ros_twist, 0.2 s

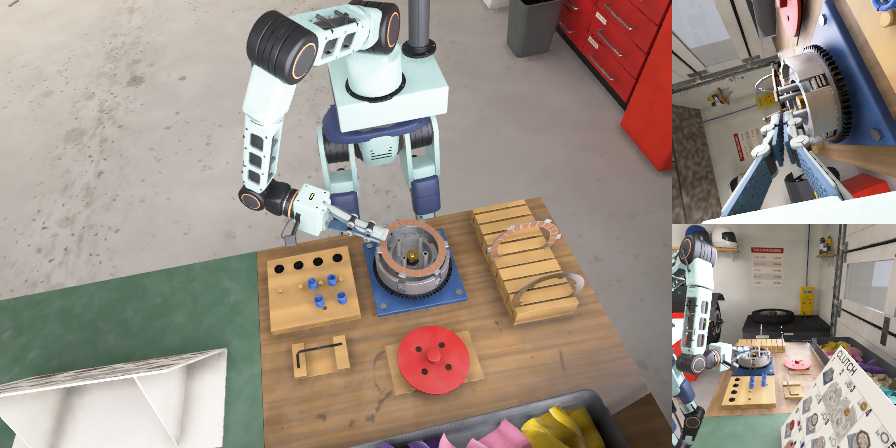R 424 -72 109, 48 85 -20, -10 -17 -98, 2. Base. Camera 1024 -134 903, -63 -2 -77, 13 98 -13

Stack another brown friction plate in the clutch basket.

twist: {linear: {x: 0.005, y: -0.005, z: -0.017}, angular: {x: 0.00, y: 0.00, z: 0.00}}
gripper: {position: 0.000}
cmd_vel: {linear: {x: 0.000, y: 0.000}, angular: {z: 0.00}}
